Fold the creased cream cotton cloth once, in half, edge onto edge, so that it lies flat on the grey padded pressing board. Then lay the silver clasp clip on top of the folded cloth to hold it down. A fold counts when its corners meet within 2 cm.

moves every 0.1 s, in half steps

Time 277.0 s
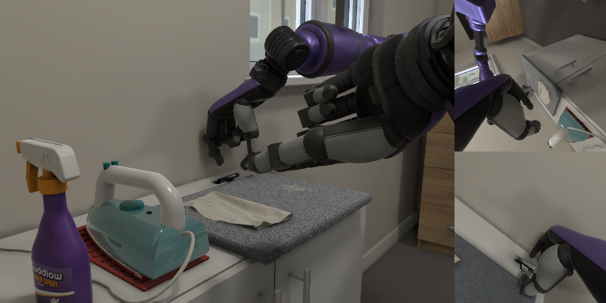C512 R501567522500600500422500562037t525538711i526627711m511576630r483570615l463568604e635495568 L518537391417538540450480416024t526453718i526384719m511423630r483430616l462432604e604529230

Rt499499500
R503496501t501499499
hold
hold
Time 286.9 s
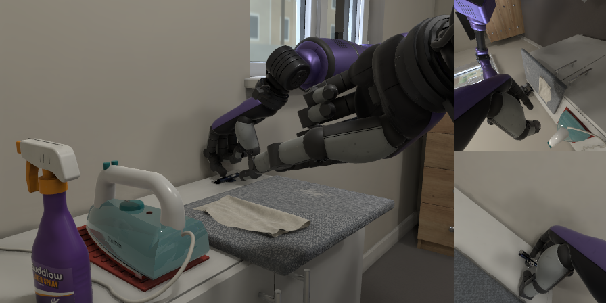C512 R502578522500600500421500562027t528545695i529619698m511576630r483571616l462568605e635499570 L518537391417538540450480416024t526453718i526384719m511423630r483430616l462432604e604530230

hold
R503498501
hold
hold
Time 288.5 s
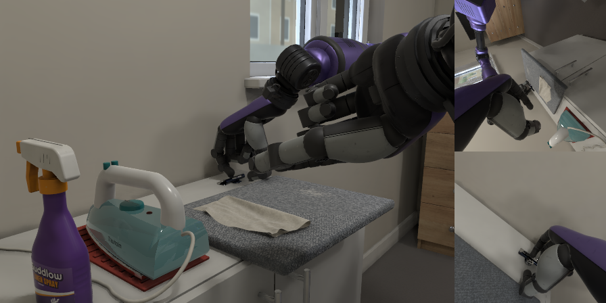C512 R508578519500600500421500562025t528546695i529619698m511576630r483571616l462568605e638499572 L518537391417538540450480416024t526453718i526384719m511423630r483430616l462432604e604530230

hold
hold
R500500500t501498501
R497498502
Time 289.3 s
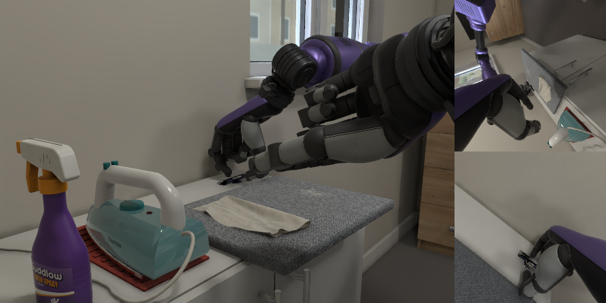C512 R506577520500600500421500562027t529544696i529619698m511576630r483571616l462568605e637498571 L518536391417538540450480416024t526453718i526384719m511423630r483430616l462432604e604530230

R493498508
R494498510
R493498508
R495500507
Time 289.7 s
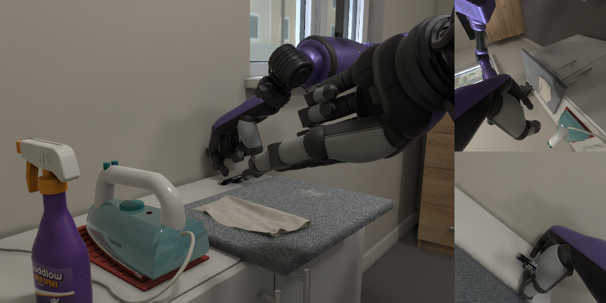C512 R504577522500600500421500562027t528544696i529619698m511576630r483571616l462568605e636498570 L518536391417538540450480416024t526453718i526384719m511423630r483430616l462432604e604530230

R494502506
R496504505
R497504504
R501506502
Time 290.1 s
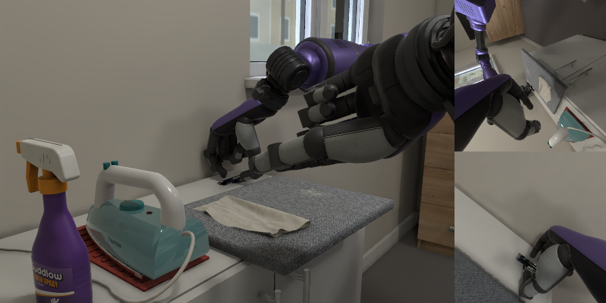C512 R502579523500600500421500562027t528544696i529619698m511576630r483571616l462568605e636499570 L518537391417538540450480416024t526453718i526384719m511423630r483430616l462432604e604530230

hold
hold
hold
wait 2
R502500499
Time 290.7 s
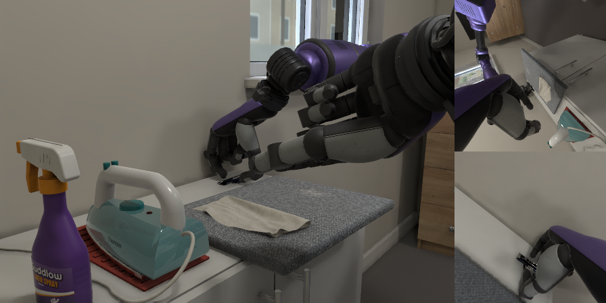C512 R502579523500600500421500562027t528544696i529619698m511576630r483571616l462568605e636499570 L518537391417538540450480416024t526453718i526384719m511423630r483430616l462432604e604530230

hold
R503500501
R503500501
R503502501
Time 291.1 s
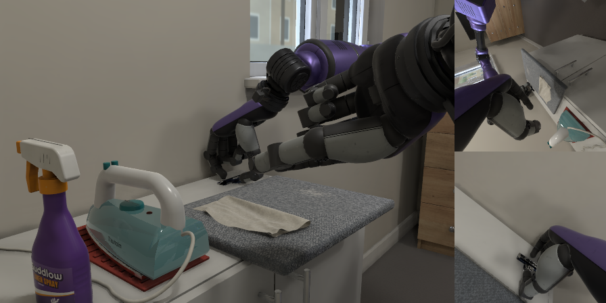C512 R502580523500600500421500562027t528544696i529619698m511576630r483571616l462568605e636499570 L518537391417538540450480416024t526453718i526384719m511423630r483430616l462432604e604530230

hold
R503502501
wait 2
R502502499
hold
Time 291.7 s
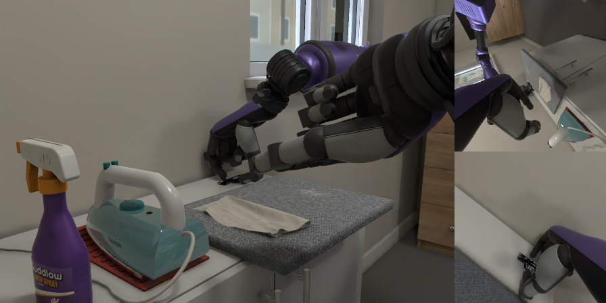C512 R502580523499600500421500562027t528544696i529619697m511576630r483571616l462568605e635499570 L518537391417538540450480416024t526453718i526384719m511423630r483430616l462432604e604530230

Ri499500501
hold
Rt501503500i500498501
Rt501505500i500495501
R504500500i501495500
Rt501504500i501495500
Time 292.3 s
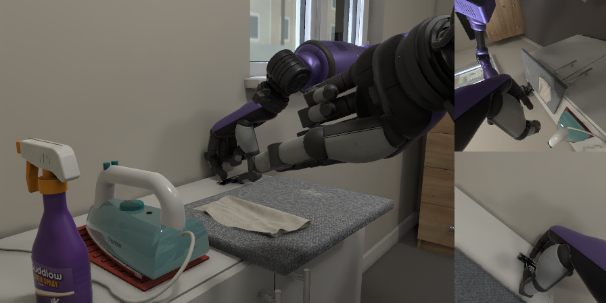C512 R502580523499600500421500562021t529549696i529615698m511576630r483571616l462568605e636499570 L518537391417538540450480416024t526453718i526384719m511423630r483430616l462432604e604530230

Rt500506500i500495500
Ri500495500
Rt500499500i500499500
Rt500501498i500497498m500500497r500500497l501500498
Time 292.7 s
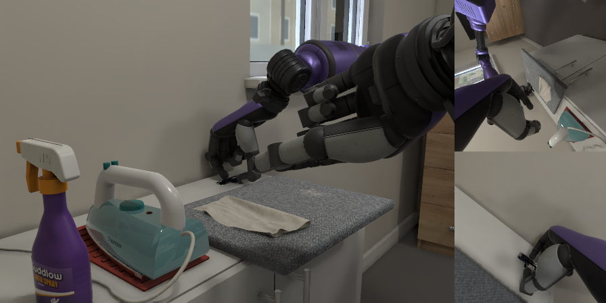C512 R502580523499600500421500562017t529552696i529613698m511576630r483571616l462568605e636499570 L518537391417538540450480416024t526453718i526384719m511423630r483430616l462432604e604530230

Rt500502498i500496498m500499494r500500495l501501495
Rt500504499r500500495
Rm500500494r500500495l501501496
Rm500500494r500501495l501501496
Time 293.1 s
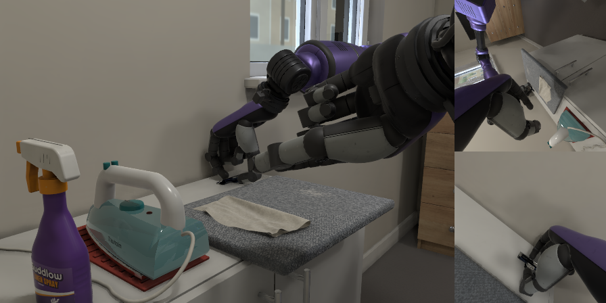C512 R502580523500600500421500562017t529551696i529613697m511576623r483571610l463570599e636499570 L518537391417538540450480416024t526453718i526384719m511423630r483430616l462432604e604530230

Rm500500495r500501495l501501496
Rm500500495r500501495l500501496
Ri501496499m500501495r499501495l500501496
hold
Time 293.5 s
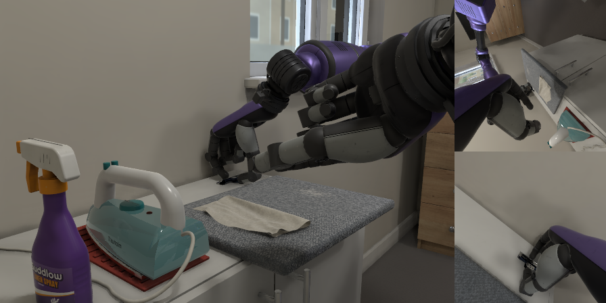C512 R503580523500600500421500562017t529551696i529613697m511576616r483571604l463571594e636499570 L518537391417538540450480416024t526453718i526384719m511423630r483430616l462432604e604530230

Rm500502497r499502497l500501498
hold
R500496500
R500490500
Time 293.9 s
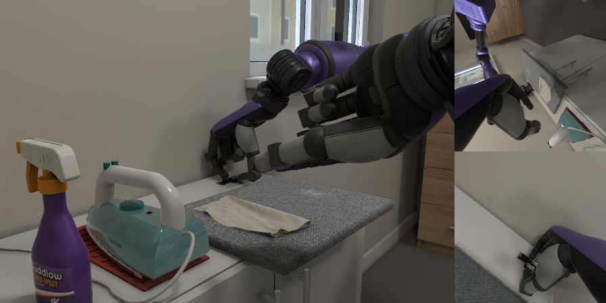C512 R502580523500600500421500562018t529551696i530613698m511578613r482573601l462572592e635499570 L518537391417538540450480416024t526453718i526384719m511423630r483430616l462432604e604530230

R502484499
R503480501
R503480501
R502482499
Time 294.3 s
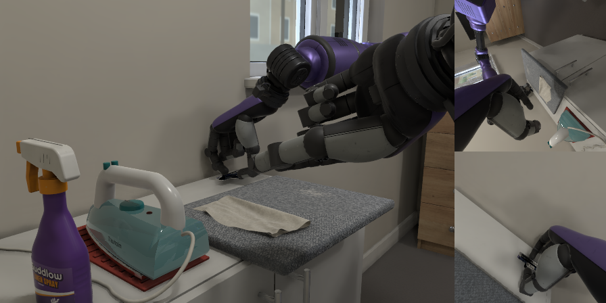C512 R502577523500600500421500562018t529551696i530613698m511578613r482573601l462572592e636498570 L518536391417538540450480416024t526453718i526384719m511423630r483430616l462432604e604530230

R502488499
hold
hold
hold
R503488501
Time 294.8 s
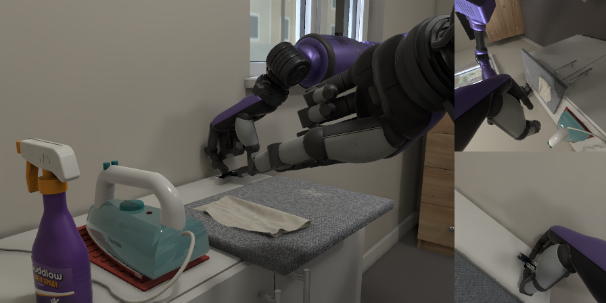C512 R502576523500600500421500562018t529551696i530613698m511578613r482573601l462572592e636497570 L518537391417538540450480416024t526453718i526384719m511423630r483430616l462432604e604530230

R504478500
R505472497
R505472497
R504480495
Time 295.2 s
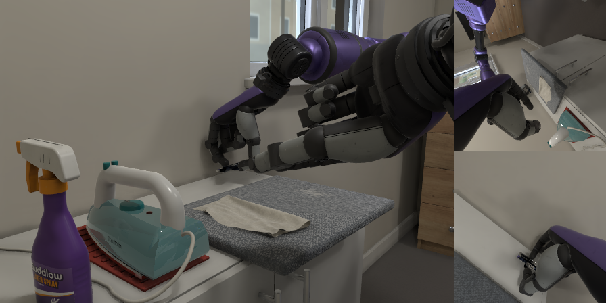C512 R503571522499600500421500562018t529551696i530613698m511578613r482573601l462572592e637496570 L518537391417538540450480416024t526453718i526384719m511423630r483430616l462432604e604530230

R506486494
R507490492502498499500
R507488487502496499500
R506486483500490500500
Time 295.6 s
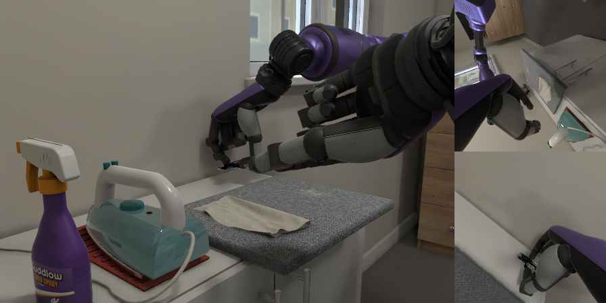C512 R504569520500600500420500560018t529551696i530613698m511578613r482573601l462572592e636494569 L518537391417538540450480416024t526453718i526384719m511423630r483430616l462432604e604530230

R506486483500484500500
R508486482500480500500
R507486480498478501500
R507486476498476501500
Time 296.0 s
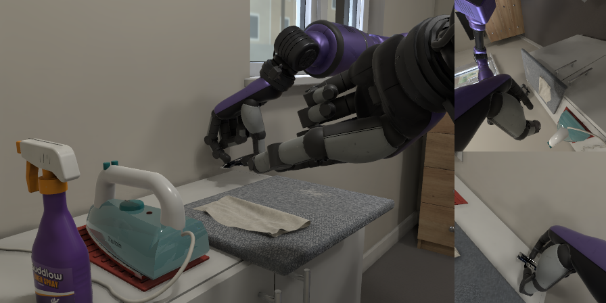C512 R505566516500600501412500547018t529551696i530613698m511578613r482573601l462572592e639495570 L518537391417538540450480416024t526453718i526384719m511423630r483430616l462432604e604530230

R509488475497474499500
R509488470498474501500e488514500
R508488468498474501500
R508490466498472501500
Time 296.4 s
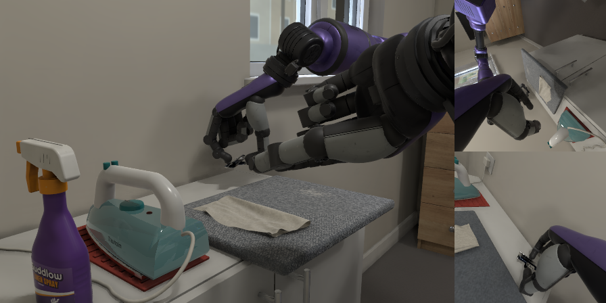C512 R506564510500600501405500530018t529551696i530613698m511578613r482573601l462572592e640497572 L518537391417538540450480416024t526453718i526384719m511423630r483430616l462432604e604530230

R507490459498470501500
R509490454498470501500
R508490452498472501500
R506492449496470500500
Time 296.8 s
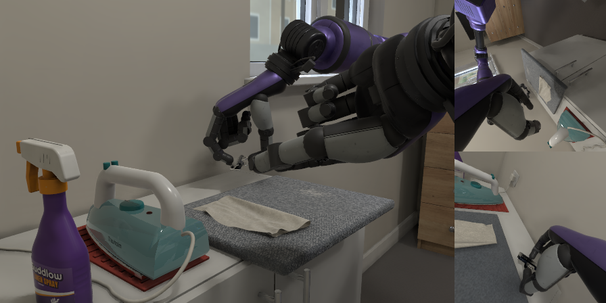C512 R507563499500600502400500505018t529551696i530613698m511578613r482573601l462572592e640497572 L518537391417538540450480416024t526453718i526384719m511423630r483430616l462432604e604530230

R507494446496470500500
R506496444497470502500e469508485
R504496441497470502500
R504500441496470500500
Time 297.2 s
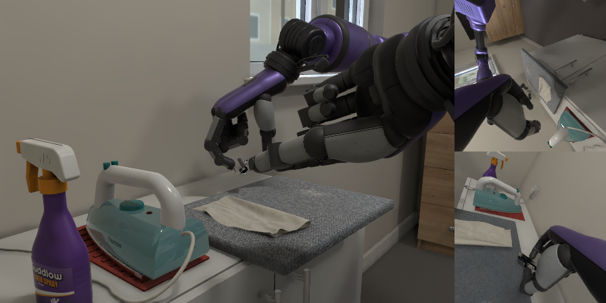C512 R507562488500600502401500485018t529551696i530613698m511578613r482573601l462572592e638497571 L518536391417538540450480416024t526453718i526384719m511423630r483430616l462432604e604529230

R503500439496470500500
R503502436497470502500
R507502434497472502500e459508475
R507504434497474502500
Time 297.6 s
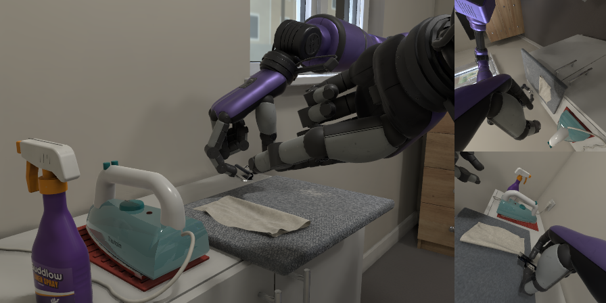C512 R508563475500600502407501463018t529551696i530613698m511578613r482573601l462572592e633497568 L518536391417538540450480415024t526453718i526384719m511423630r483430616l462432604e604530230

R504506434496474500500
R501506433496474500500
R504506434497474499500t501504499r500501499
R504508434497476502500e449514466
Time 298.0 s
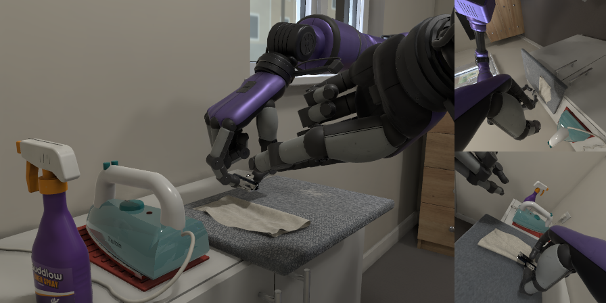C512 R508565459501600502418502443018t529551696i530613698m511578613r482573600l462572592e626496562 L518536391417538540450480415024t526453718i526384719m511423630r483430616l462432604e604530230

R502508437497478502500
R503508443497480502500
R504508445496482500500
R503508448496488500500
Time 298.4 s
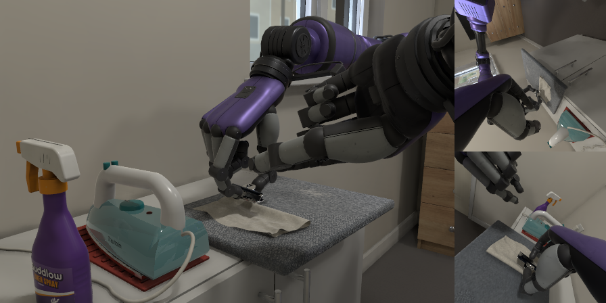C512 R508567447500600501428501431018t530551696i530613698m511578613r483574600l462572591e619497557 L518536391417538540450480415024t526453718i526384719m511423630r483430616l462432604e604530230

R502508453
R502508462498500501500
R502504471
R502500483
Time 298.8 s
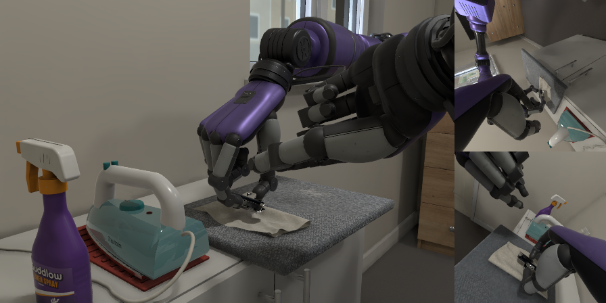C512 R508568439501600501428501430018t530551696i530613698m511578613r483574600l462572591e615495552 L518537391417538540450480415024t526453718i526384719m511423630r483430616l462432604e604530230

hold
hold
R503498501
hold
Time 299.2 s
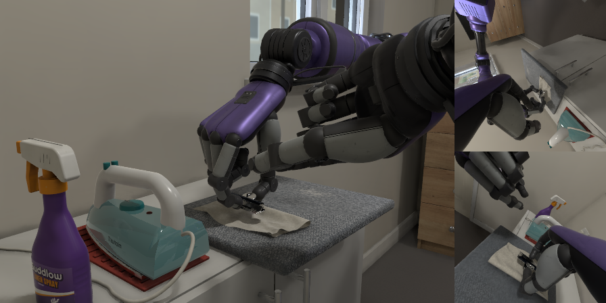C512 R508568439500600500428500430018t530551696i530613698m511578613r483574600l462572591e615495552 L518537391417538540450480416024t526453718i526384719m511423630r483430616l462432604e604530230

R502504499
R500508500e478520489
R502510499
R503510501
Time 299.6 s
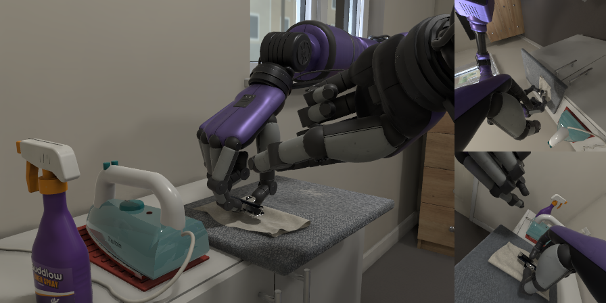C512 R508570439500600500428500430018t530551696i530613698m511578613r483574600l462572591e615497553 L518536391417538540450480416024t526453718i526384719m511423630r483430616l462432604e604529230

R503510501
R501508502
R503508501
R503506498
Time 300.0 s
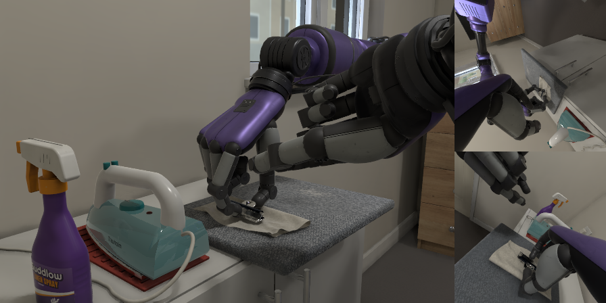C512 R508573439500600500428500430018t530551696i530613698m511578613r483574600l462572591e614497553 L518537391417538540450480416024t526453718i526384719m511423630r483430616l462432604e604529230

R503506498
R503506501
R503504501
R503502501
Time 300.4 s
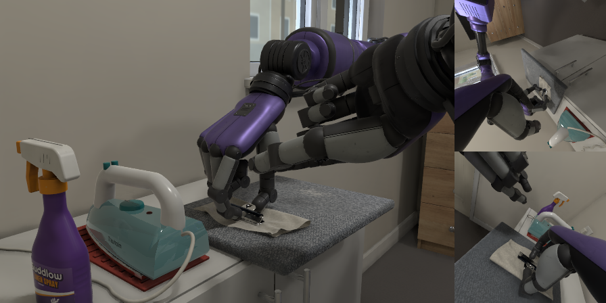C512 R508574439500600500428500430018t530551696i530613698m511578613r483574600l462572591e614498553 L518537391417538540450480416024t526453718i526384719m511423630r483430616l462432604e604529230

R503502501
hold
R503500501
hold
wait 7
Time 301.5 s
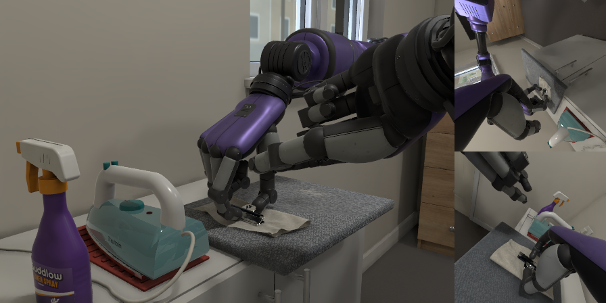C512 R508575439500600500428500430018t530551696i530613698m511578613r483574600l462572591e614498553 L518537391417538540450480416024t526453718i526384719m511423630r483430616l462432604e604529230

R502498499t500504499i500496499r500501500
R502496499t500502499i500498499m500499505r500499503l501499503
Rt499499500i499502500m500498512r500498508l501498507
Rt499497500i499504500m500497514r500497513l501497511
Rt499496500m500500510
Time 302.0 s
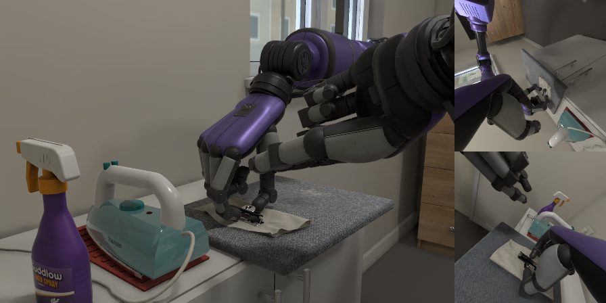C512 R508574439500600500428500430020t529549696i529616698m511575626r483571612l463569601e614498553 L518537391417538540450480416024t526453718i526384719m511423630r483430616l462432604e604529230

Ri500502500m500500504r500498505l501498505
Rt500499500m500501503r500500502l500499502
Rt500497500i500503500l500500501
hold
Rt499497501i499502501
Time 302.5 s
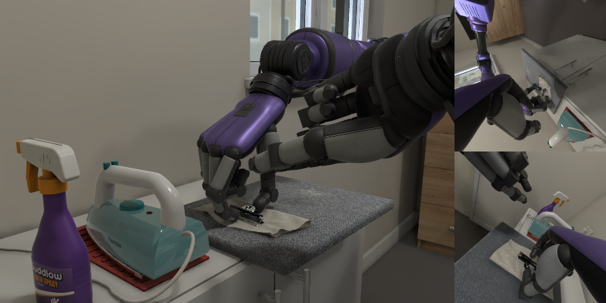C512 R508574439500600500428500430025t529546696i529619698m511576630r483570615l463568604e614498553 L518537391417538540450480416024t526453718i526384719m511423630r483430616l462432604e604529230

R503496501t500499502
R503494501t499497503i499501502
R503488501
R503482501t499499502i499502504
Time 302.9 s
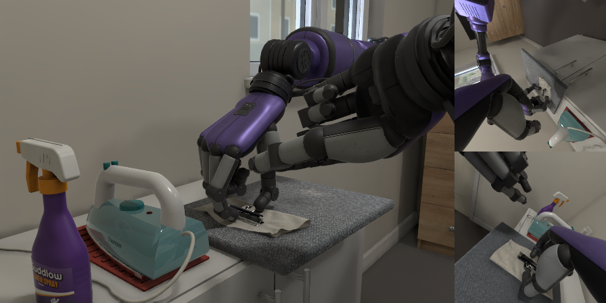C512 R508574439500600500428500430030t528543699i528621700m511576630r483570615l463568604e615498553 L518537391417538540450480416024t526453718i526384719m511423630r483430616l462432604e604529230

R503476501t499497503
R503474501t500498504i499502505
R503468501t497494506i499502505
R503464501t498498504i499502505
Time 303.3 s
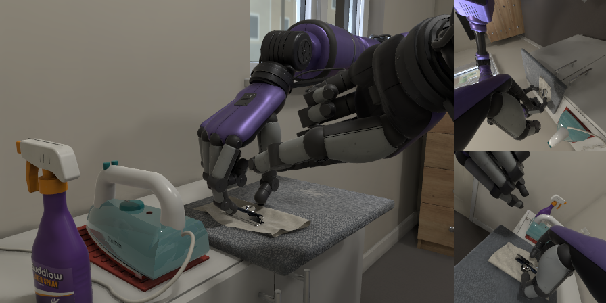C512 R508569439500600500428500430033t527540703i527624706m511576630r483570615l463568604e615496553 L518537391417538540450480416024t526453718i526384719m511423630r483430616l462432604e604529230

R500460500t500497508i501499505
R500464500t501496508i501499505
R500476500t501498505i500503504
Rt500498502i499504503
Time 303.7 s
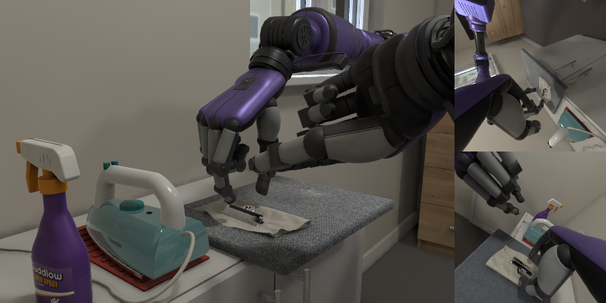C512 R507561439500600500428500430040t527535714i527626713m511576630r483570615l463568604e616493552 L518537391417538540450480416024t526453718i526384719m511423630r483430616l462432604e604529230

Rt500502499
Rt500503499
R506496499t500499503i500501503
R518494495500498500500
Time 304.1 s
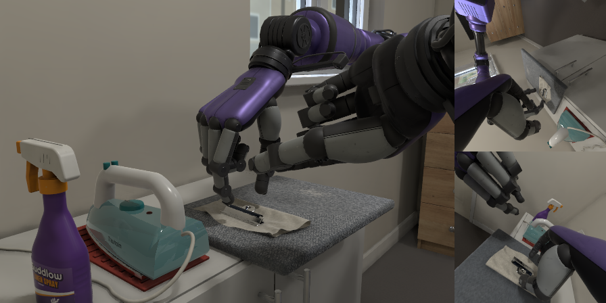C512 R508562439500600500428500430041t526536714i526630716m511576630r483570615l463568604e616493552 L518537391417538540450480416024t526453718i526384719m511423630r483430616l462432604e604529230

R533492489t502497503i500503503
R547490485t500497502
R557488482t499495501i500503501e499504503
R564488480500498500500i500503500
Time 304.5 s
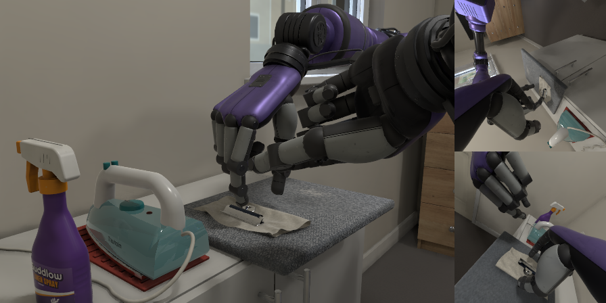C512 R515560437500600500429500430047t527532718i526633719m511576630r483570615l463568604e619492555 L518537391417538540450480416024t526453718i526384719m511423630r483430616l462432604e604529230

R570492477t500498500i500502500
R573494475501496497500t500495500i500505500
R577494473501494497500t500498500i500502500
R578496475t500493500i500507500
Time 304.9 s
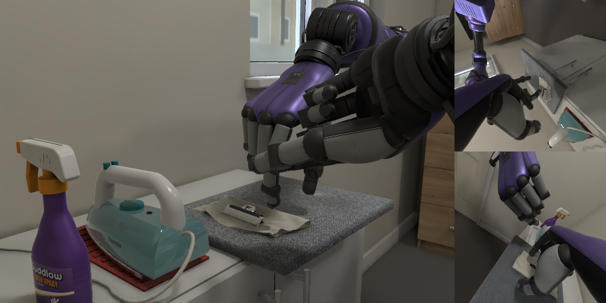C512 R531559431498600500430499429054t526526718i526638719m511576630r483570615l463568604e624490558 L518537391417539540450480416024t526453718i526384719m511423630r483430616l462432604e604529230

R576498476500496496500t500497500i500503500e495500496
R570500477500496496500t500491500i500509500
R566504479t500497500i500503500
R563506481501496497500t500491500i500509500
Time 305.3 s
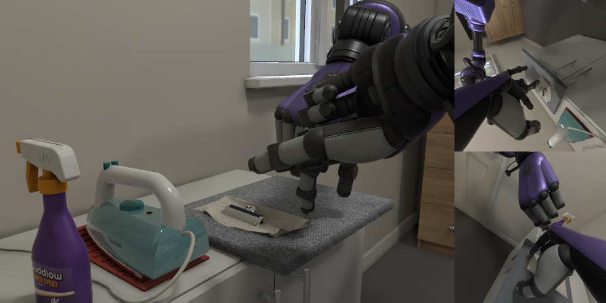C512 R546559426498600500431498427066t526519718i526645719m511576630r483570615l463568604e628488560 L518537391417539540450480416024t526453718i526384719m511423630r483430616l462432604e604529230

R559508483501494497500t500497500i500503500e490506494
R552510487t500490500i500509500
R544512489500496496500t500497500i500503500
R538512490500496496500t500494500i500506500
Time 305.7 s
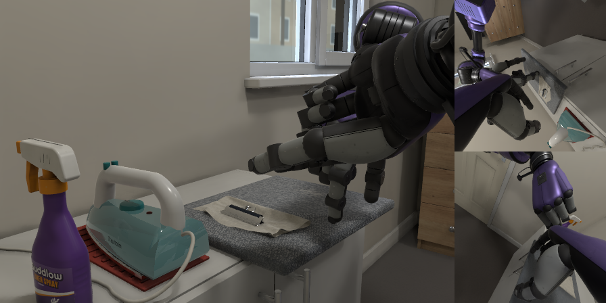C512 R556562423498600500433499426077t526511718i526653719m511576630r483570615l463568604e630488562 L518537391417539540450480416024t526453718i526384719m511423630r483430616l462432604e604529230

R533514493500496496500
R525518495501496497500
R519520496
R517518497e479518496
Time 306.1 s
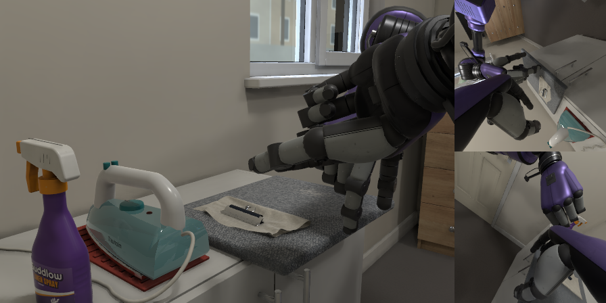C512 R562566422499600500435500424082t526508718i526657719m511576630r483570615l463568604e631488562 L518537391417538540450480416024t526453718i526384719m511423630r483430616l462432604e604529230

R513516499499498498500
R510516501
R507514501
R503512501
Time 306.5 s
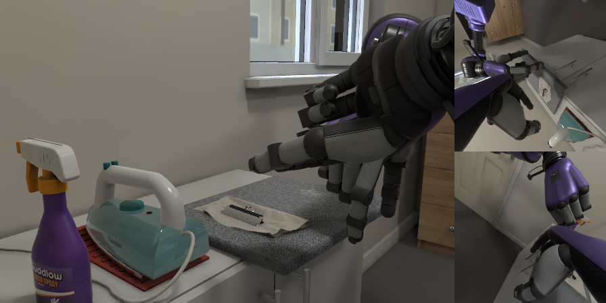C512 R564570422500600500436500424082t526508718i526657719m511576630r483570615l463568604e630491563 L518537391417538540450480416024t526453718i526384719m511423630r483430616l462432604e604529230

R501512502
R497516504
R495518507
R491512512
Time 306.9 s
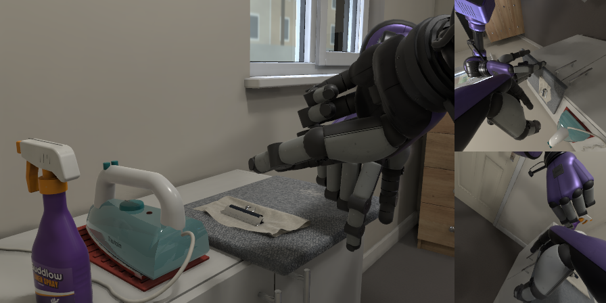C512 R564573423500600500436500423082t526508718i526657719m511576630r483570615l463568604e630492563 L518537391417538540450480416024t526453718i526384719m511423630r483430616l462432604e604529230

R489504513
R491498509
hold
hold
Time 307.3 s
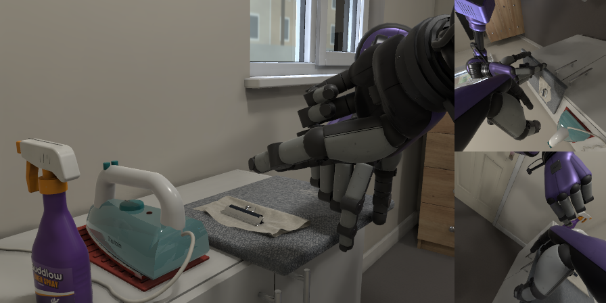C512 R561574425500600500436500423082t526508718i526657719m511576630r483570615l463568604e630494565 L518537391417538540450480416024t526453718i526384719m511423630r483430616l462432604e604529230

hold
R501498502
R497498504
R494498506
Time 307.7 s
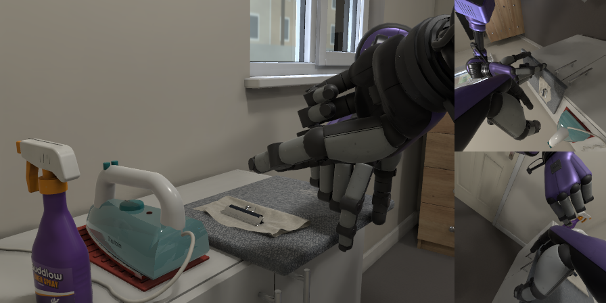C512 R561574425500600500436500424082t526508718i526657719m511576630r483570615l463568604e630494565 L518537391417538540450480416024t526453718i526384719m511423630r483430616l462432604e604529230

R495498507
R493498508
R493498508
R491498509
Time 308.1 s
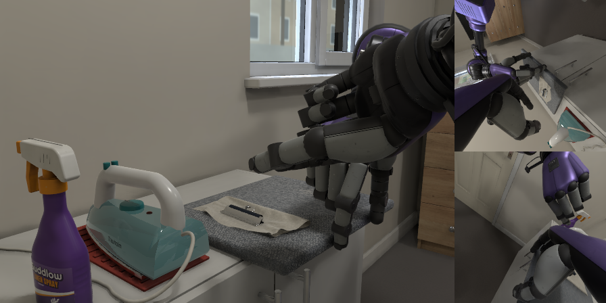C512 R559574426500600500435500424082t530508718i526657719m511576630r483570615l463568604e631494565 L518537391417538540450480416024t526453718i526384719m511423630r483430616l462432604e604529230

R491498509t495499499
R491498509
R491498509t494500499
R490498508
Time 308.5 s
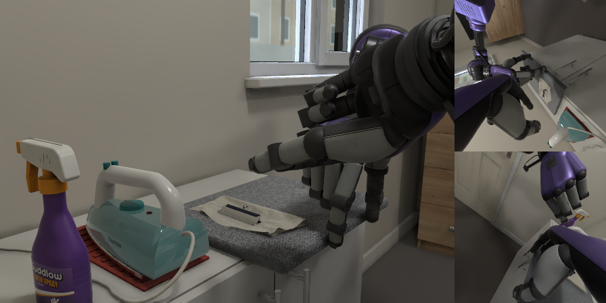C512 R558574428500600500435500424084t528506717i526657719m511576630r483570615l463568604e631495566 L518537391417538540450480416024t526453718i526384719m511423630r483430616l462432604e604529230

R490498508
R491498509t495501500
R491498509t495502500
R489498509t495502500
